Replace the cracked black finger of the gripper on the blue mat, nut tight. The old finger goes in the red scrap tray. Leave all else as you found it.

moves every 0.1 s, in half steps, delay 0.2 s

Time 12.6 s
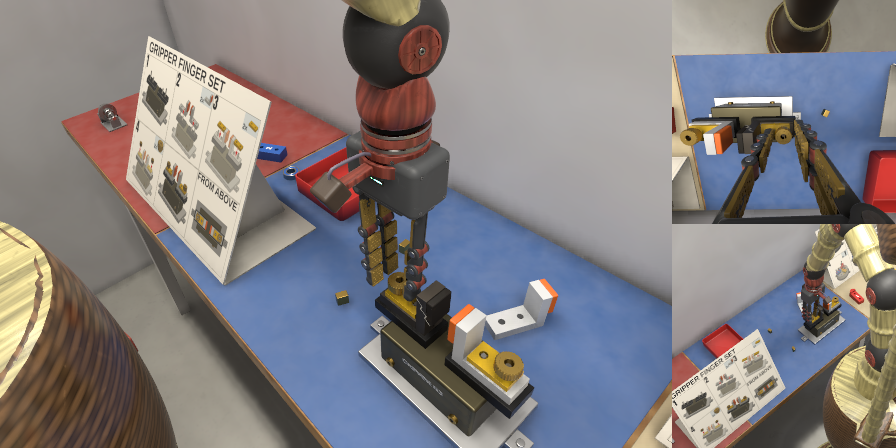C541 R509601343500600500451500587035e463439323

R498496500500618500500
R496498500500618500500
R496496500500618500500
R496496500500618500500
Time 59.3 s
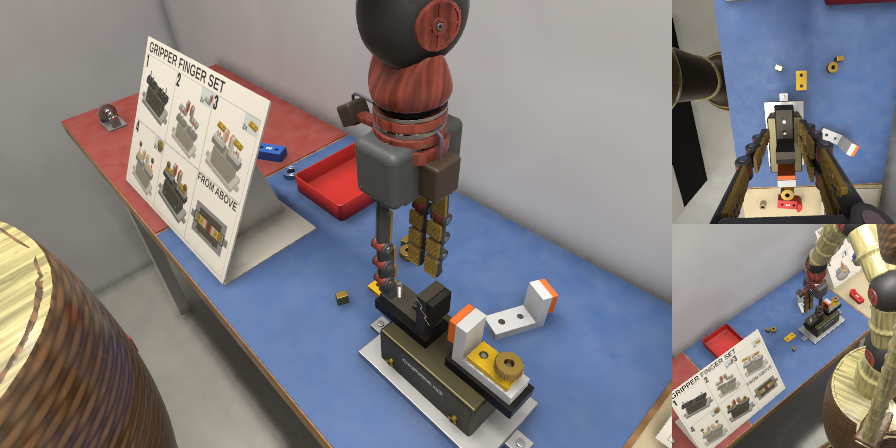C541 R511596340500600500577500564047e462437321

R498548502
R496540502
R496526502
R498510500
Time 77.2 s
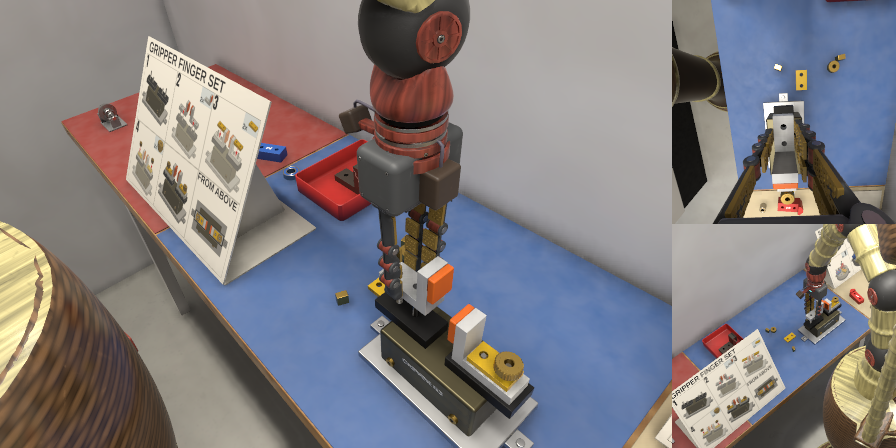C541 R512599340500600500577500564032e462439321

R498508498
R496506498
hold
hold
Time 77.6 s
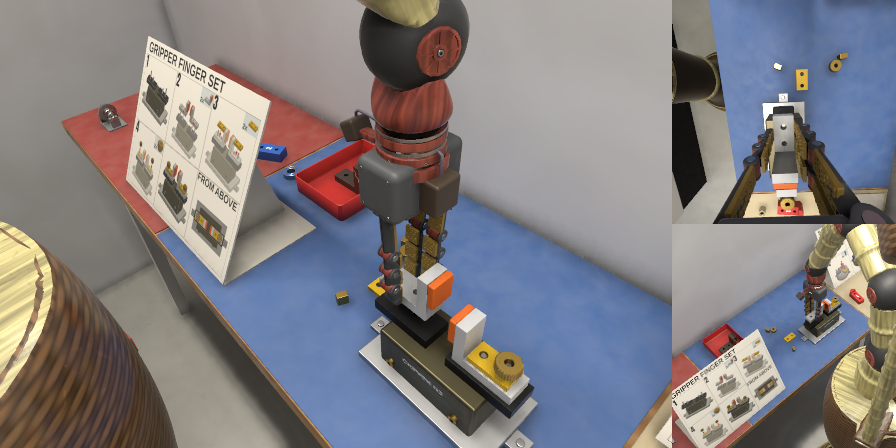C541 R512601340500600500577500563032e464440321

hold
R498504500
R496514500
R498522502
R496524500
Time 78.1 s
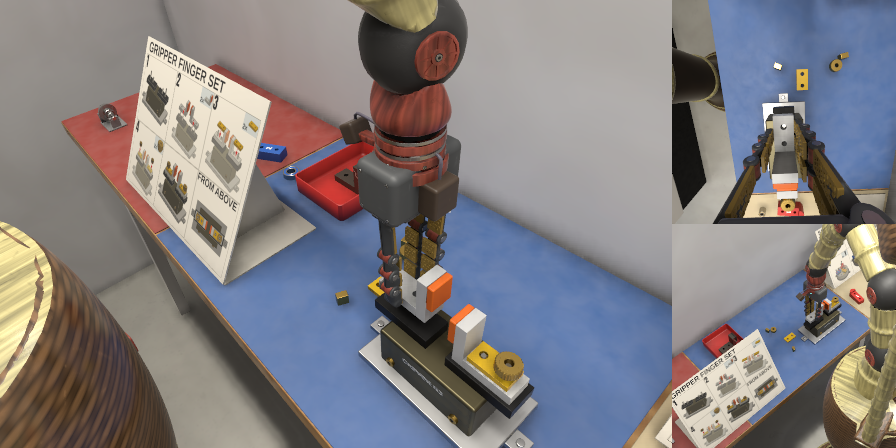C541 R512603340500600500577500563032e465442322

R496520500
R498514500500500500515
R498506500
hold
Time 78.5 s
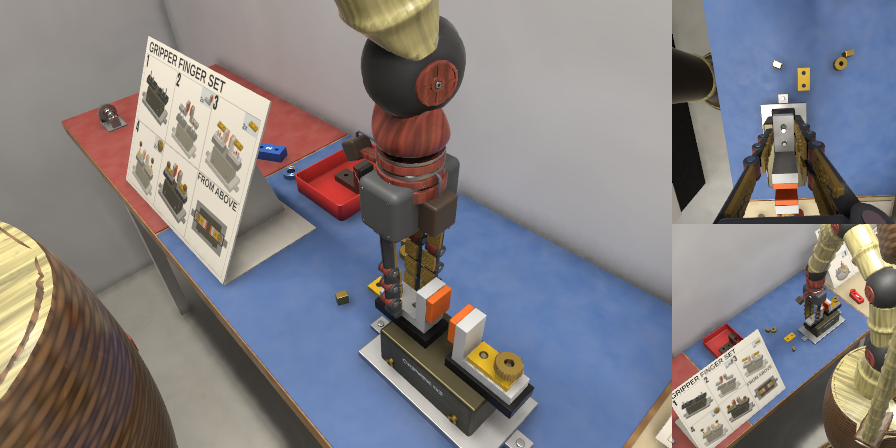C541 R512608340500600500577500564032e467445323

hold
hold
hold
hold
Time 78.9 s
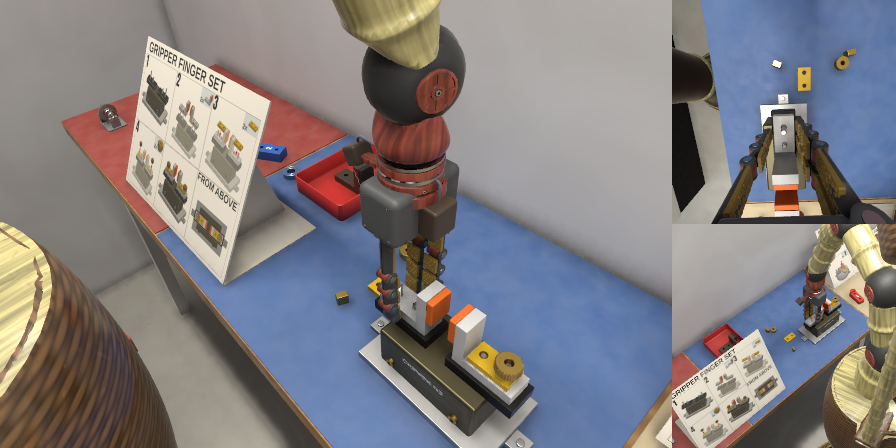C541 R512608340500600500577500564046e468446323

hold
R496484498
R496468500
R498452500
R496446504
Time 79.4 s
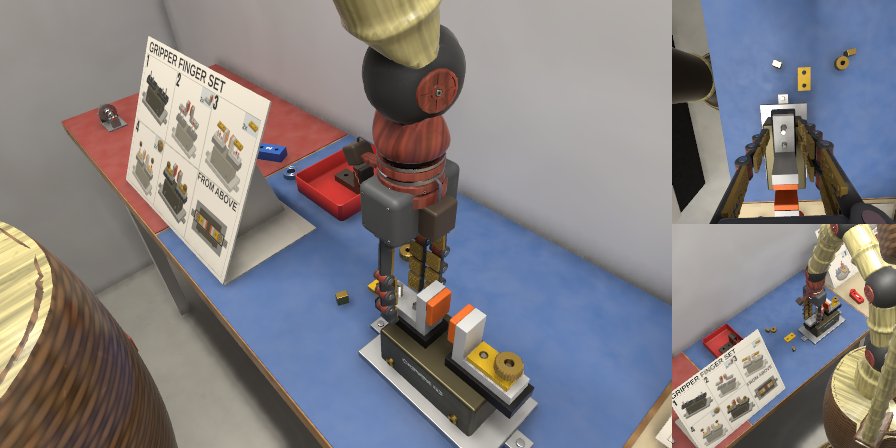C541 R512607340500600500577500564047e466444323

R495454510
R494468522500500500497
R489484537
R488490553
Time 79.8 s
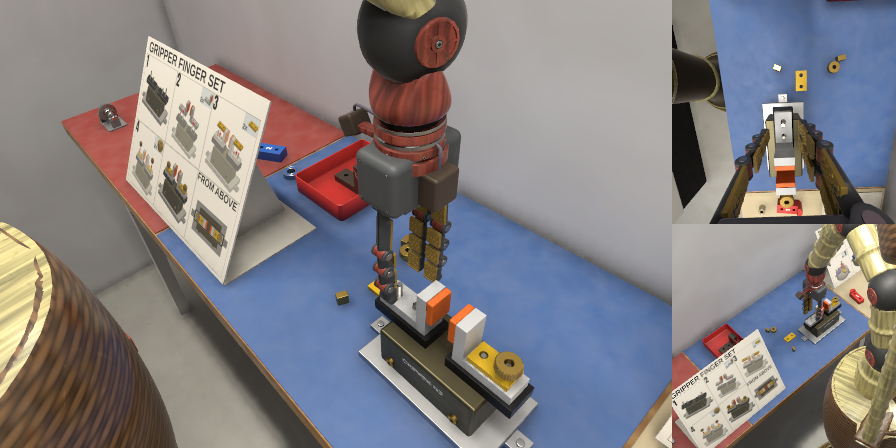C541 R511598342500600500577500564047e461438322

R485494559500500500507
R485500557
R485518561
R485540563
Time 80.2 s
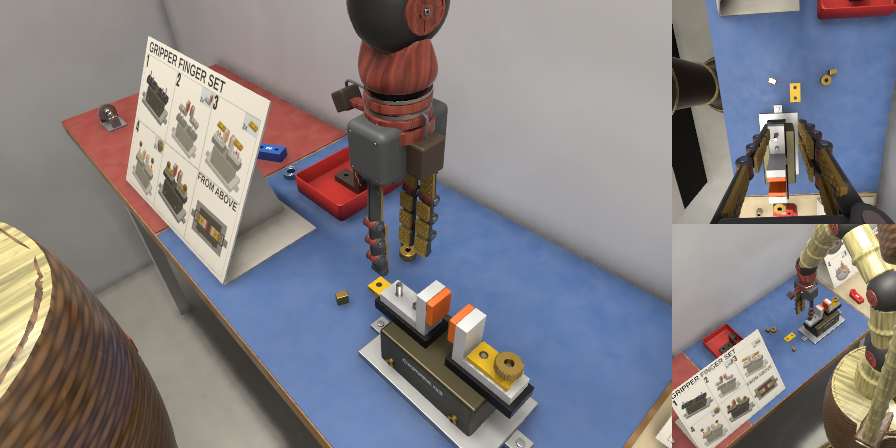C541 R509597352500600499577500564044e460439328

R488564553
R493578538502498500500
R493576517
R494562504
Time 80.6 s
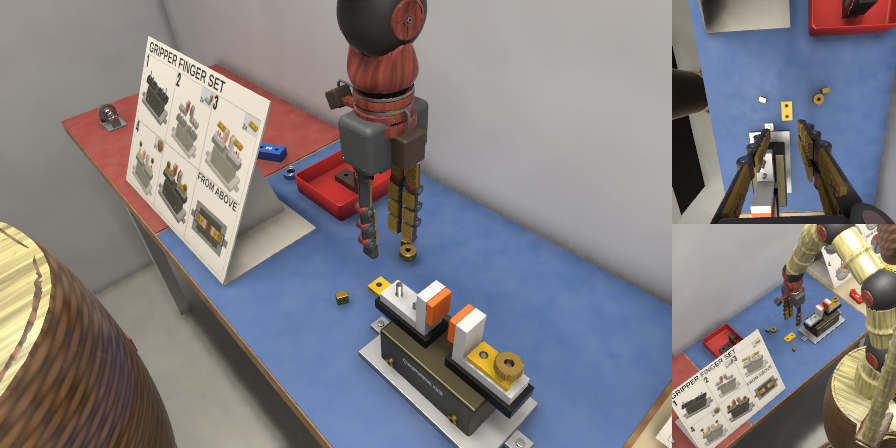C541 R507607364500600499577501564044e464448337

R496540498
R498524496
hold
R496502498
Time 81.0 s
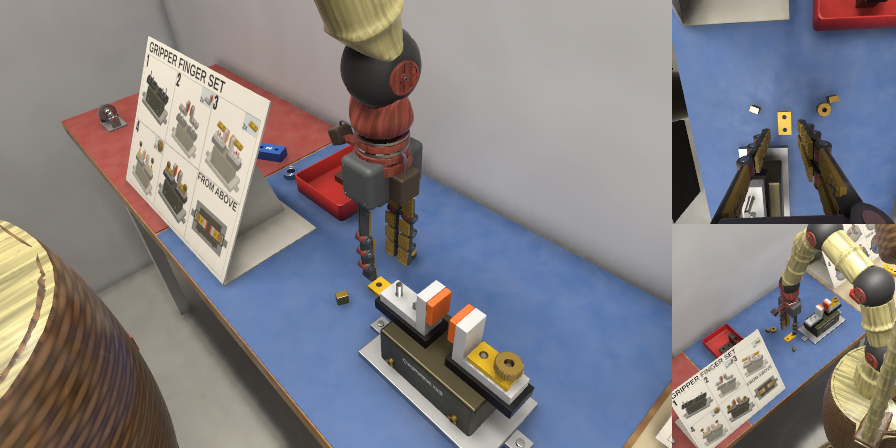C541 R507618366499600500577500564044e468455340

hold
hold
Re509498513
hold
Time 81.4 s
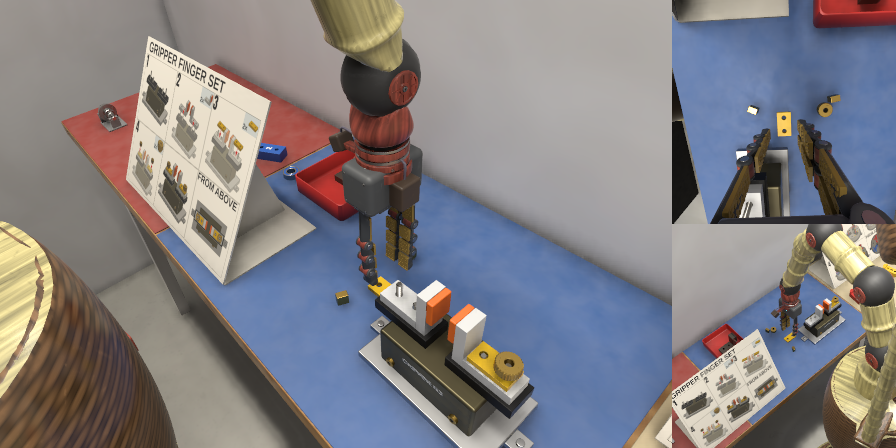C541 R507619365500600500577500564044e468456340

hold
R498510500
R494526500
R492544501
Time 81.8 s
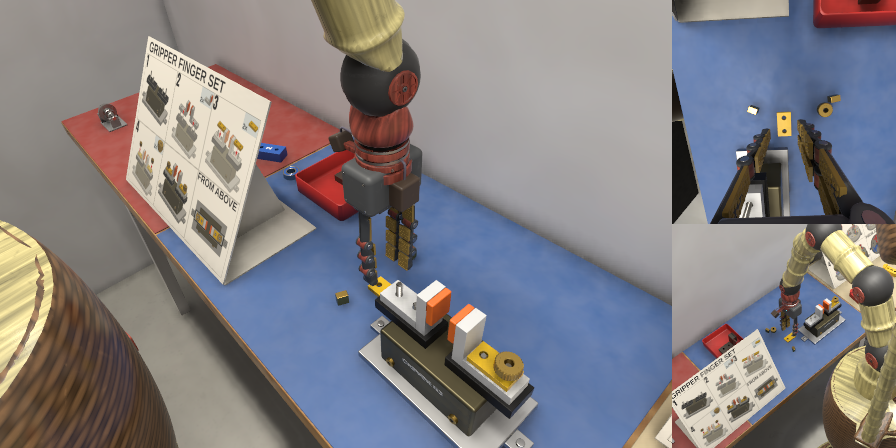C541 R507620365500600500577500564044e469456341

R494548504
R496540502
R498524500
R498508498
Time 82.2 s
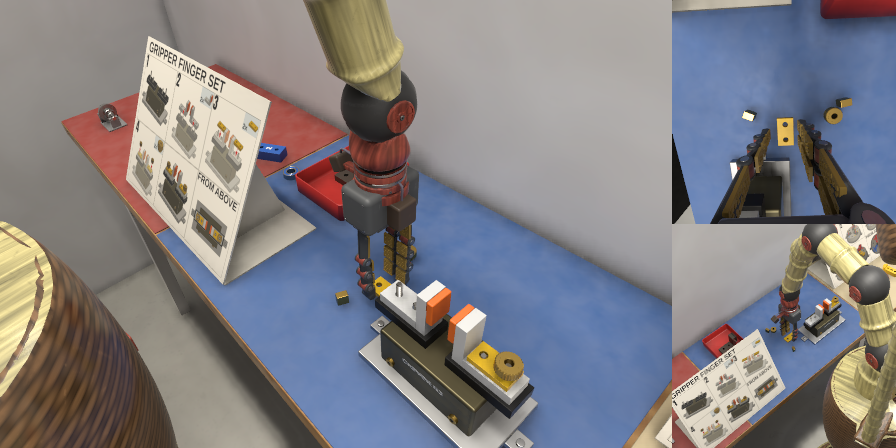C541 R506630366499600500577501564044e473463344

R496500498
hold
R496496500500500500470
hold
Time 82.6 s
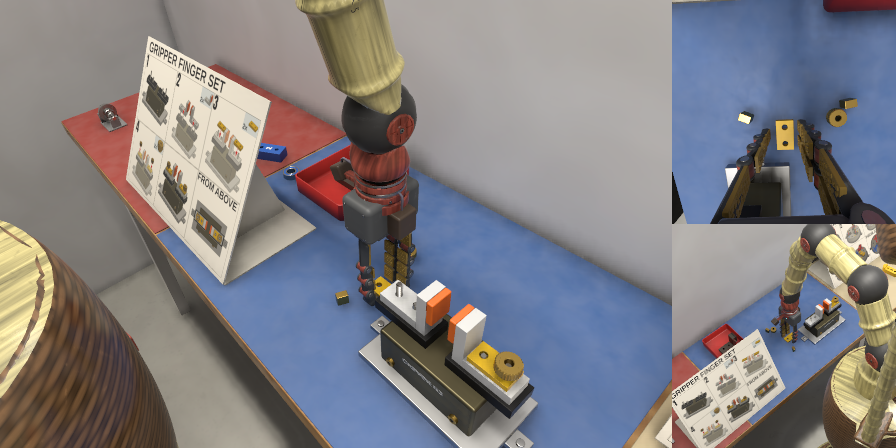C541 R506631366500600500577500564044e473464344

hold
hold
hold
hold
hold
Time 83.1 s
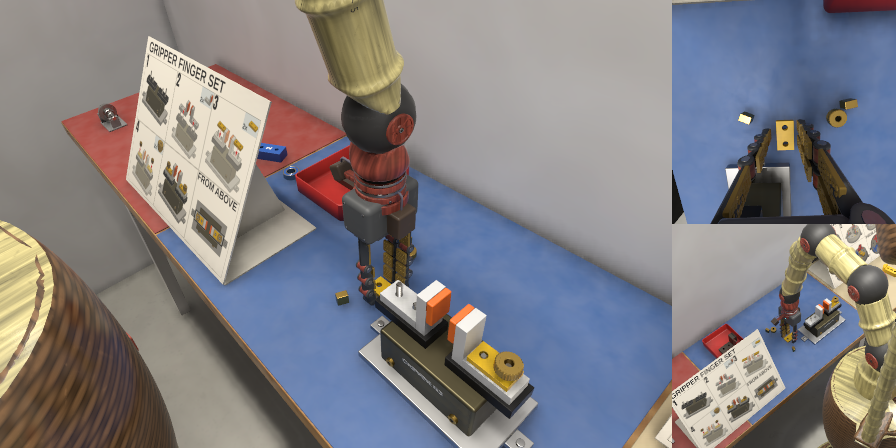C541 R506631366500600500577500564035e473464344

hold
hold
hold
hold
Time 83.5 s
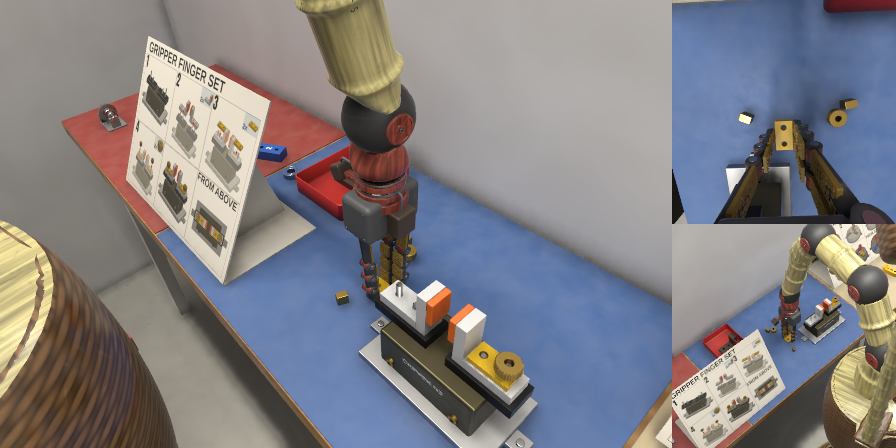C541 R506631366500600500577500564028e473464344

R498486498
R500472498
R500452498
R498444498
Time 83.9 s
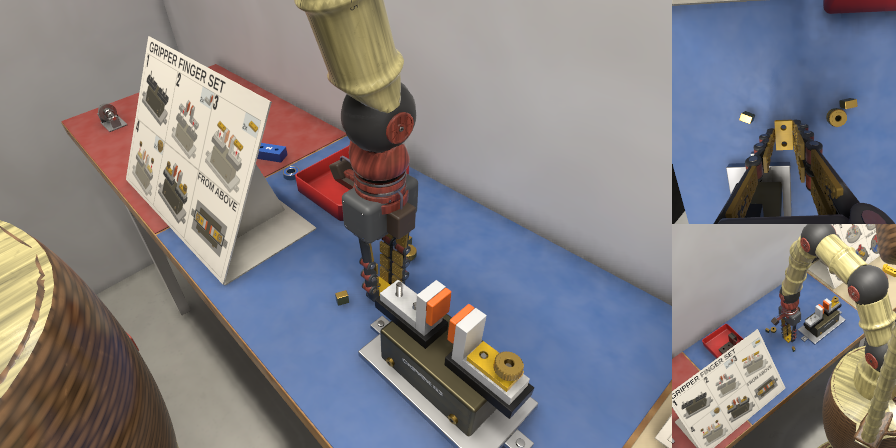C541 R506629366500600500577500564028e472463343

R498452498
R498468500
R498484500
hold
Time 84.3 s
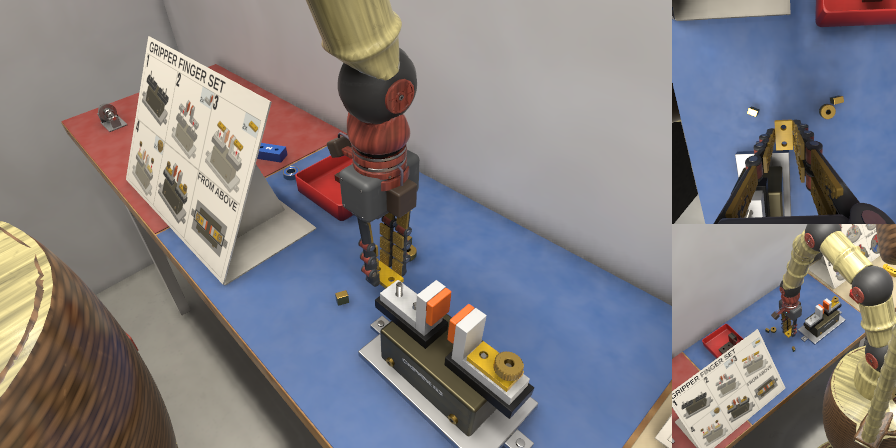C541 R506620365500600500577500564028e469456341

hold
hold
hold
hold
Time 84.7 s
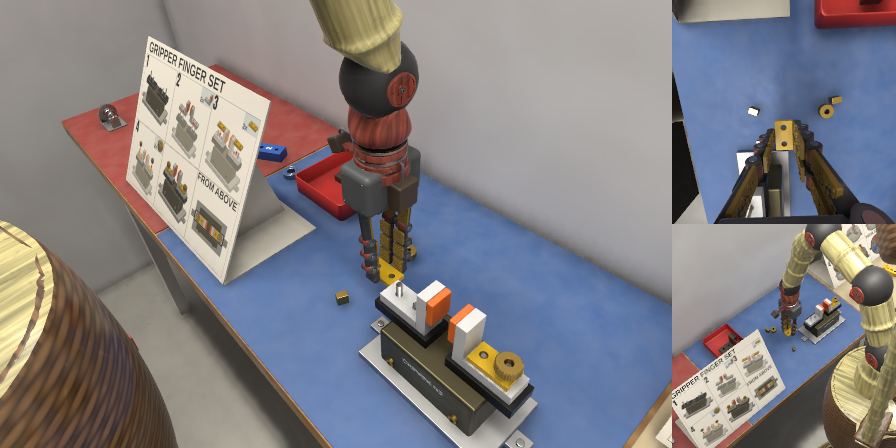C541 R506620365500600500577500564028e469455341

R496486500
R496472500
R496446498
R497424492
R501406482
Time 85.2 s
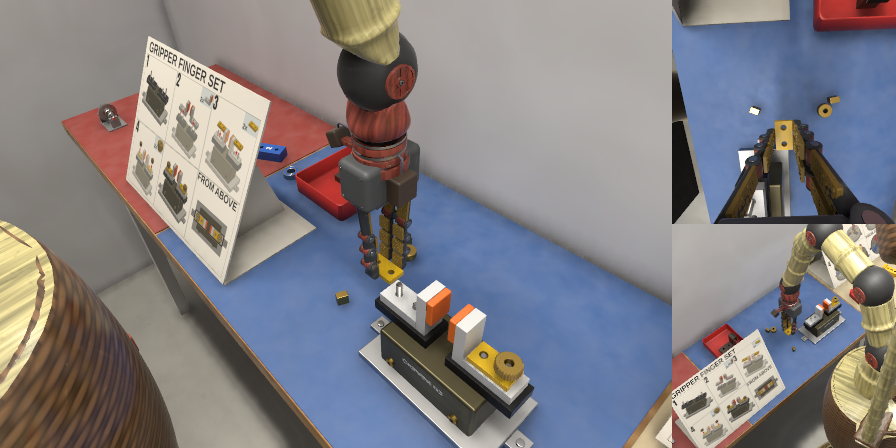C541 R506615365500600500577500564028e467452340

R506402470
R511418457
R512444445
R514472431
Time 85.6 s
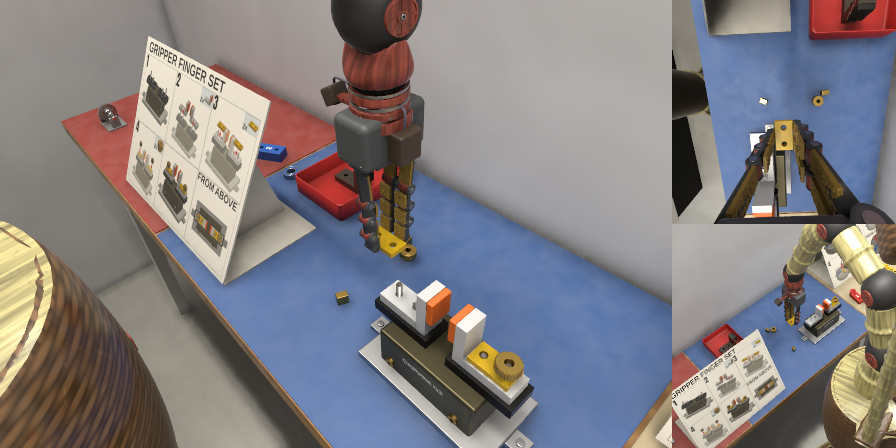C541 R507597360500600501577499564028e459439331

R514488427
R510498431
R506500444
R503506464
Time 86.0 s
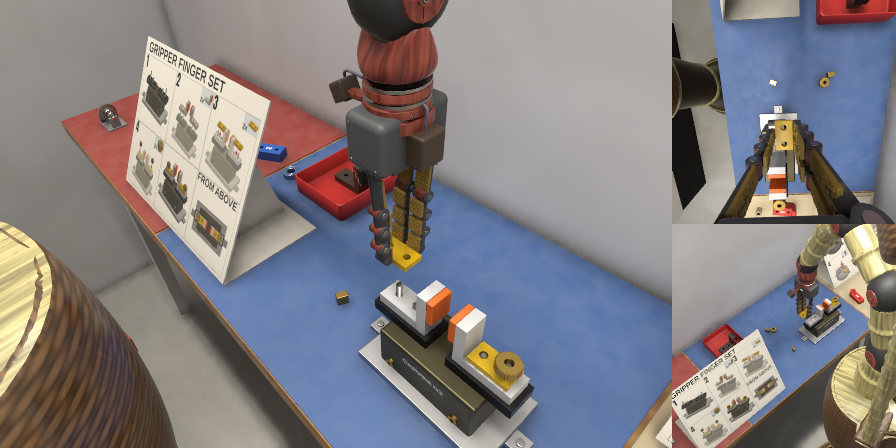C541 R510594346499600501577500564028e460436323

R500512480
R499514492
R500512496
hold
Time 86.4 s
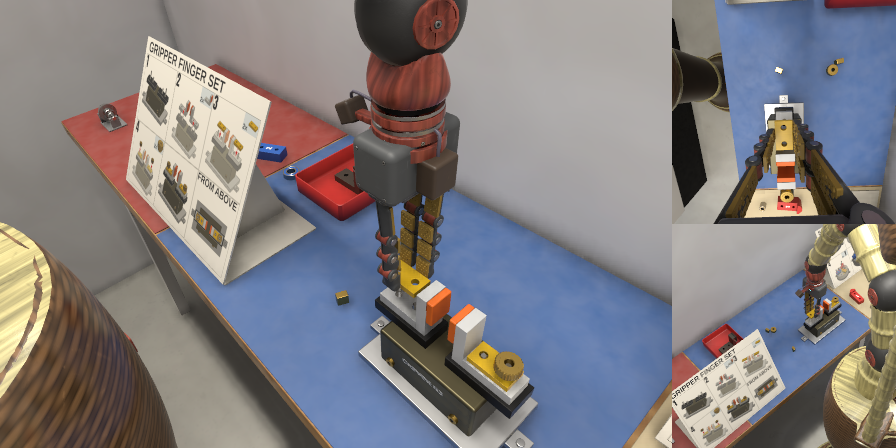C541 R511597341499600500577500564028e462437321

hold
R496496500
hold
hold
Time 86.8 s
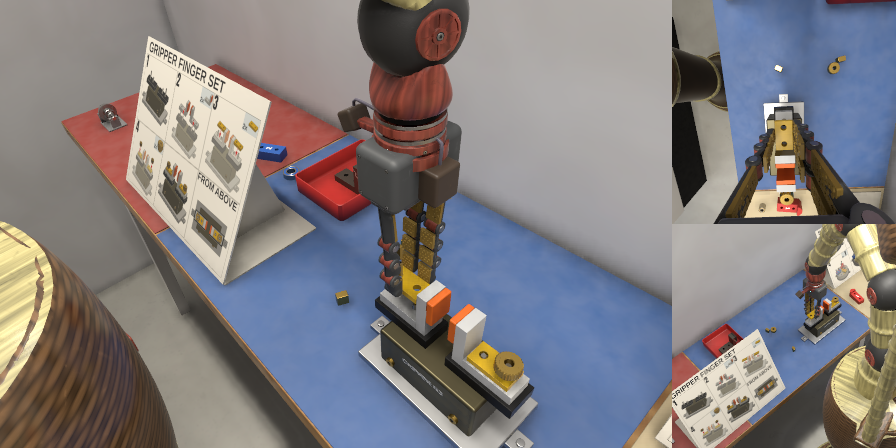C541 R511598341500600500577500564028e462438321

hold
R498500500500502498500
R498504500
R496508500
R496510500
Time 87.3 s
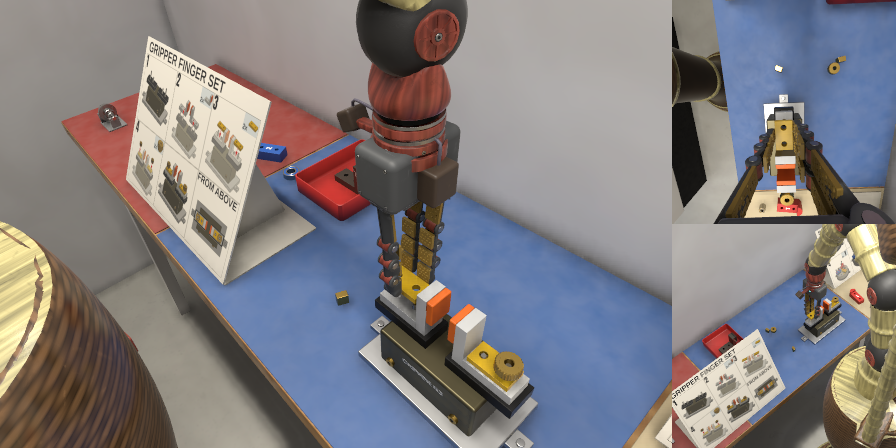C541 R511599341500600500577500564028e463438321

R498508500
R498506500500500500500
hold
hold
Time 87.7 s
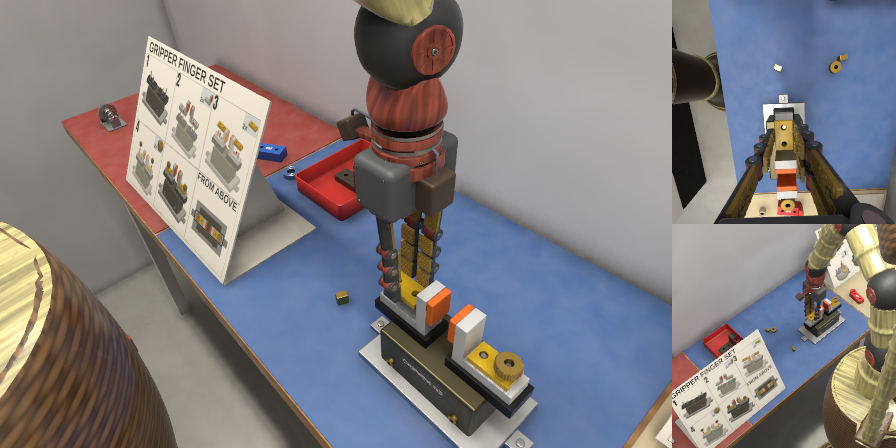C541 R511601341500600500577500564028e464440322

hold
R498504500
R498514500
R498518500
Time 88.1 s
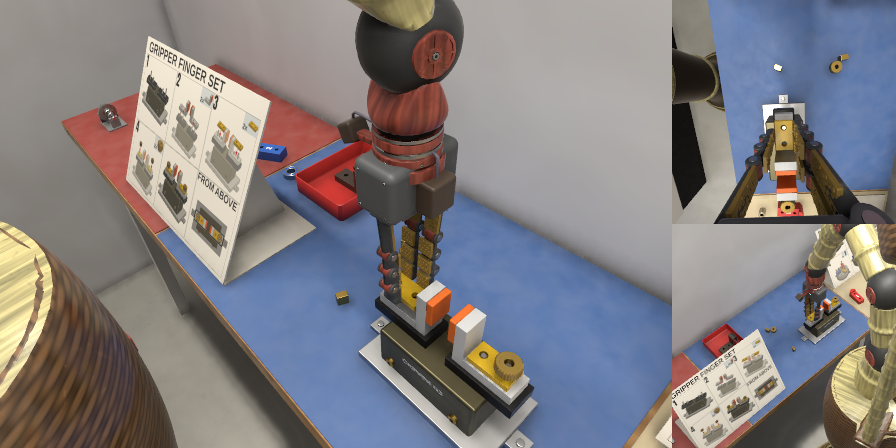C541 R511602341500600500577500564028e464441322

R496514500500500500514
R496504500
hold
hold
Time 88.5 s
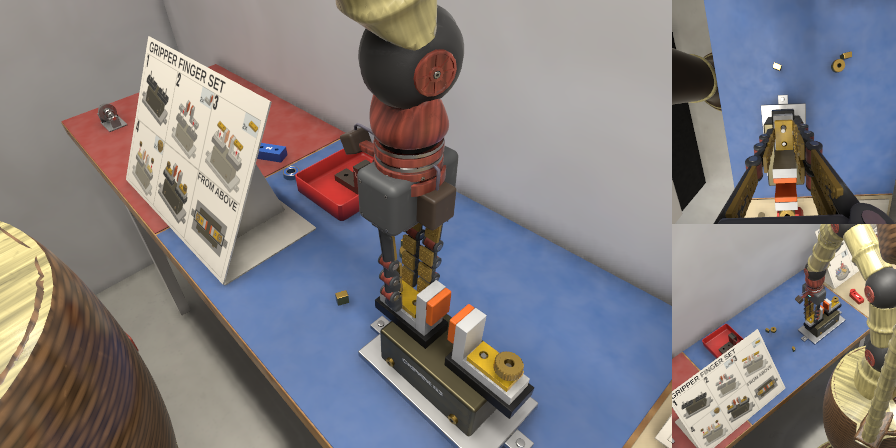C541 R511605341500600500577500564028e466443323

hold
hold
hold
hold
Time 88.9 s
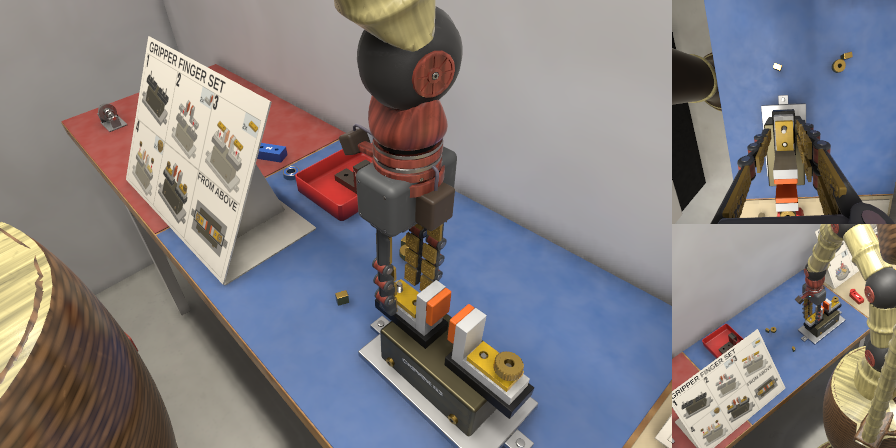C541 R511605341500600500577500564042e466443323

R498486500
R498472500
R500456502500498500500
R498452504500492500500
R501458516500470500500
R502470528500446500500
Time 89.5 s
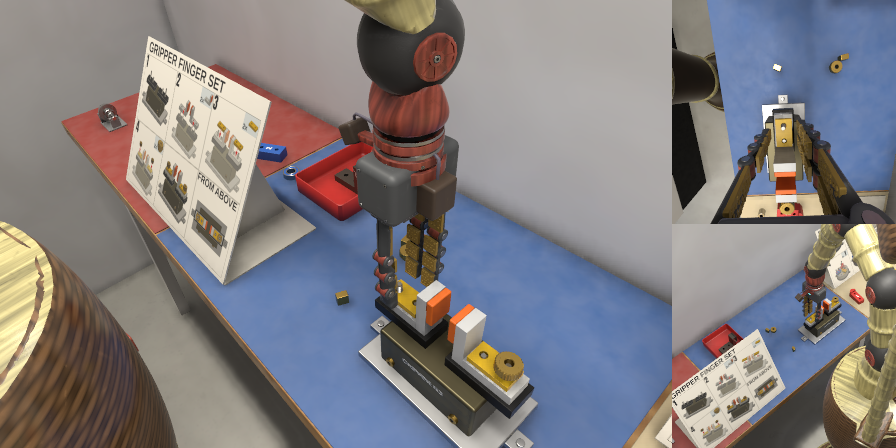C541 R511600341500600500577500564042e463438322

R505484541500424500500
R504492548500410500500
R504496550500404500500
R504496550500402500500
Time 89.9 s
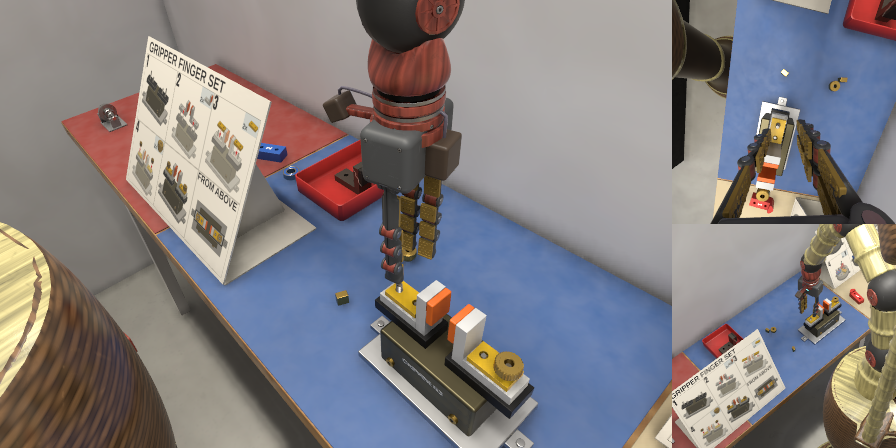C541 R512595348500600500544500590042e461437325

R504496550500402500500
R504496550502402500500
R504496550502404500500
R504494550502404500500
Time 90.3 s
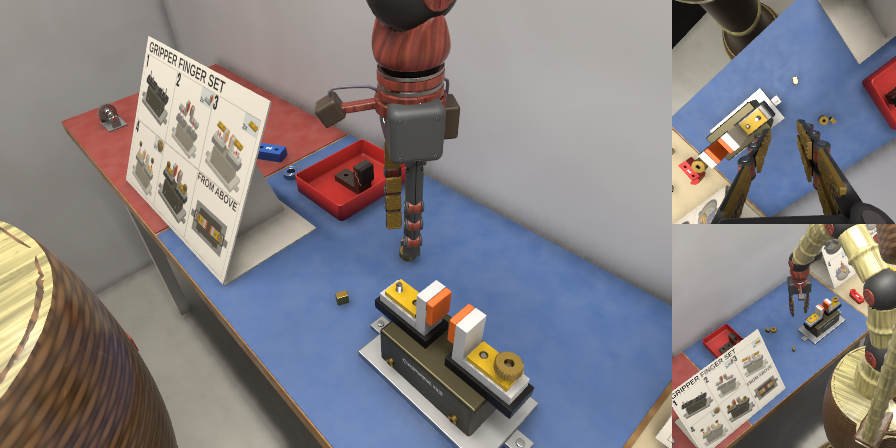C541 R514595358500600499477501597042e461439331

R504498552500402500500
R504502552500402498500
R504510552502402500500
R504518550502404500500
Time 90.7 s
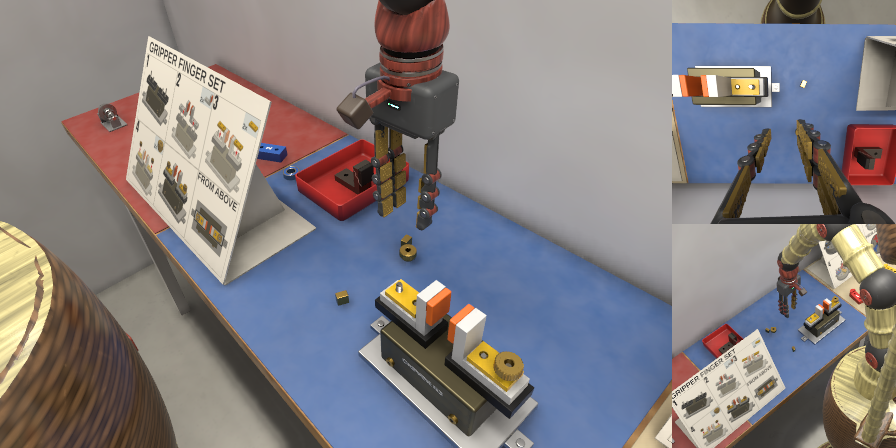C541 R515595369500600499421500561042e462442336

R506534549502408500500
R502552544502414498500
R501568532502434498500
R500572520500454498500
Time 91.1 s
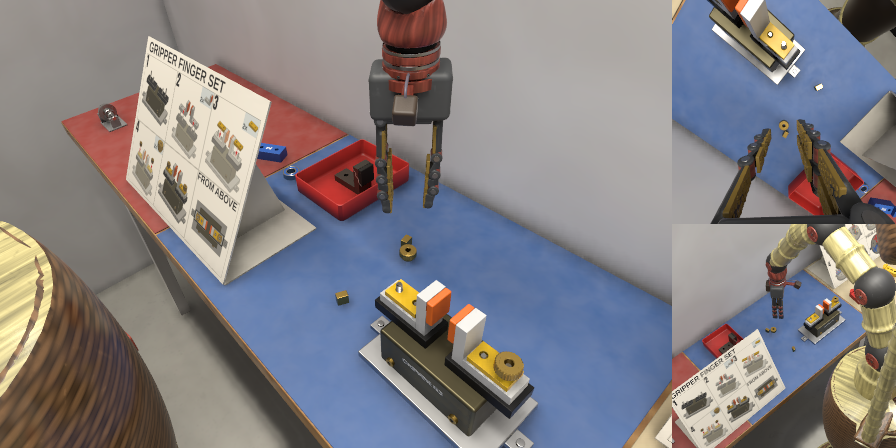C541 R516601379499600500400499499042e465449343

R499566508500476500500
R500554504502490500500
R498536500502498498500
R498522498
